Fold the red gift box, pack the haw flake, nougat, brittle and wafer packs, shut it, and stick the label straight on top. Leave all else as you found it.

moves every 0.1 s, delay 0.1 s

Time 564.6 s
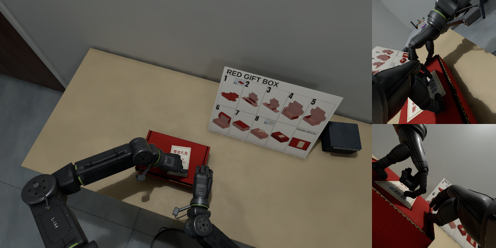C567 R514734298509574566510433574012t513529603i518553605m503553605r490554602l477555592e566736206 L491737300505600500401505514026t514487590i513434591m505463562r492466556l482467550e402685271

R501506502t499483503
hold
Rt499482503
hold
Rt499481503
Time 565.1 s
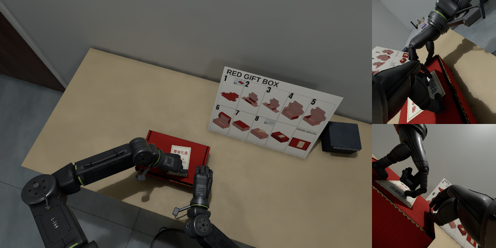C567 R514734298509574567510433573011t513529603i518553605m503553605r490554602l477555592e566736206 L491737300505600500401505514026t514487590i513434591m505463562r492466556l482467550e402685271

Rt499480503
hold
Rt500479503 L500499500
R501506501t500478503 L500496501
L499492503
Rt500477503 L499490508500500501500
L499490513500499502500
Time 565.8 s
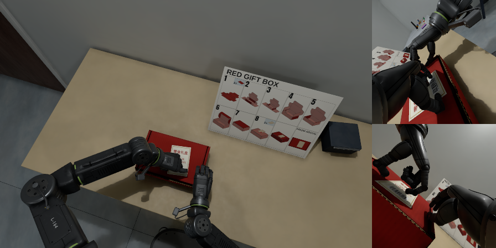C567 R514734298509574567510433573011t513529603i518553605m503553605r490554602l477555592e566736206 L490735301504600500401504514026t514487590i513434591m505463562r492466556l482467550e402684271

Rt500476503 L500493518500499503500
L501496521500499504500
Rt500475503 L501497523501499504500
Rt500474502 L502498523501498504500
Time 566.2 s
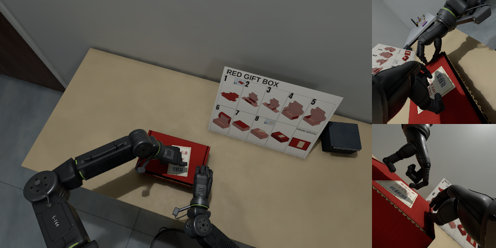C567 R514734298509574567510433573011t513529603i518553605m503553605r490554602l477555592e566736206 L490733308501600500401501513026t514487590i513434591m505463562r492466556l482467550e405684274

R501507502 L502499523501498504500
Rt499473502 L502500523501498505500
R501506501 L502502522501498505500
L503504521501498505500
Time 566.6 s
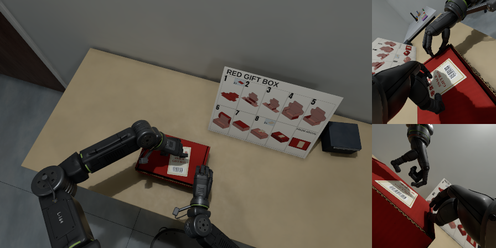C567 R514734298509574567510433573011t513529603i518553605m503553605r490554602l477555592e566736206 L490733315495600501401495510026t514487590i513434591m505463562r492466556l482467550e409684278

Rt499473502 L503505519501498504500
L503505517501498504500
L503504513501498503500
L502503509
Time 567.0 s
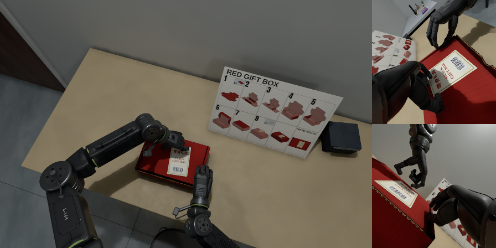C567 R514734298509574567510433573012t513529603i518553605m503553605r490554602l477555592e566736206 L491735322491600501401491508026t514487590i513434591m505463562r492466556l482467550e414684281

L501502505
L500501502500500501500
Rt499474503
hold
